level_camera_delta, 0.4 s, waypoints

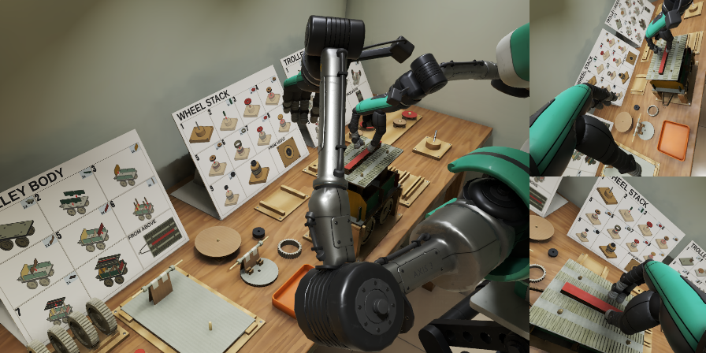R 234 574 1004, -4 100 -2, -77 -2 64, 15, tips 15 29 125, 24 59 127, 7 60 126, -10 43 56, -21 41 52. L 91 399 732, 0 100 0, 13 0 -99, 96, tips 15 12 123, 21 -106 124, 4 -106 125, -13 -107 122, -28 -104 102. Base. Camera 812, 0 55 83, 100 -1 0

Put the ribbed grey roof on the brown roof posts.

R542439501500500500543t500477499i499525498m500524499r500497506l500499503 L500500500 B500500500
